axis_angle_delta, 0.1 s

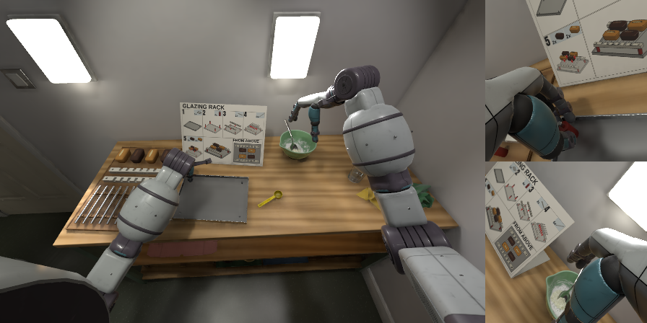R 741 -121 282, 0 0 -100, 82 57 0, 119, tips 21 -14 152, 30 130 154, 6 130 155. L 600 350 48, 2 2 -100, -81 -59 -3, 13, tips 22 -42 153, 34 -75 154, 8 -77 154. Base. Camera 109 14 726, 67 12 -73, 17 -99 0

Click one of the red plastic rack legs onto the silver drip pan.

right position: 0.0 0.0 0.0; thumb: 0.0 0.0 0.0; index: 0.0 0.0 0.0; middle: 0.0 0.0 0.0
left position: 0.0 0.0 0.1; gripper: 3.5; thumb: 0.0 1.2 0.0; index: 0.0 -1.2 0.0; middle: 0.0 -1.2 0.0
base: 0.0 0.0 0.0
